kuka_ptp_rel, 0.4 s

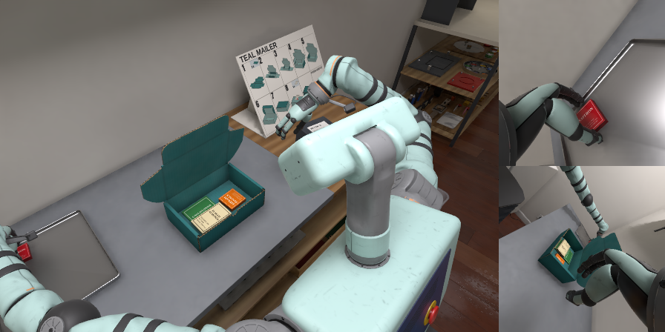R joints 50 82 4 121 141 -92 -3, 444 -235 1044, 28 9 -96, 17 98 14, 36, tips 12 15 104, 17 64 105, 4 64 105. L joints 82 55 -40 35 96 -71 3, 740 444 874, 0 2 -100, -99 12 0, 62, tips 13 -3 105, 17 -77 106, 4 -77 105. Torso joints 145. Base. Camera 23 332 1575, 52 -51 -68, -70 -71 0

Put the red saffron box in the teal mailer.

R: PTP_REL {A1 0.11, A2 -0.04, A3 -0.13, A4 -0.06, A5 -0.04, A6 -0.01, A7 0.00}
R: GRIP(36.2)
L: PTP_REL {A1 -0.53, A2 -0.42, A3 0.15, A4 -0.63, A5 -0.17, A6 0.88, A7 -0.89}
L: GRIP(61.7)
